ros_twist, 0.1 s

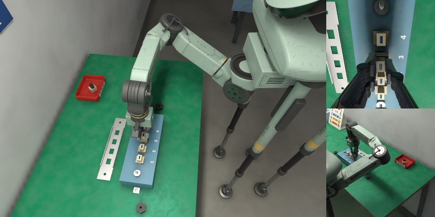R 613 175 102, 0 0 -100, -99 15 0, 15. Base. Camera 528 599 857, 1 -58 -81, -100 1 -2

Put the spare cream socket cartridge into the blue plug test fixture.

twist: {linear: {x: 0.002, y: -0.009, z: -0.013}, angular: {x: 0.00, y: 0.00, z: 0.00}}
gripper: {position: 0.000}
cmd_vel: {linear: {x: 0.000, y: 0.000}, angular: {z: 0.00}}
